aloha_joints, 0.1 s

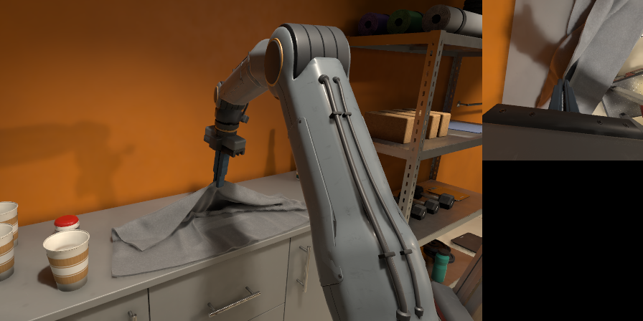R joints 62 34 74 5 62 59, 424 -639 1001, 15 -13 -98, -82 53 -20, 4. Torso joints 548. Camera 190 274 1349, 17 -94 -28, -98 -19 3
[1.086, 0.589, 1.287, 0.080, 1.077, 1.028, 0.03, 0.548]

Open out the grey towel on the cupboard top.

[1.101, 0.458, 1.505, 0.118, 0.934, 1.040, 0.04, 0.548]
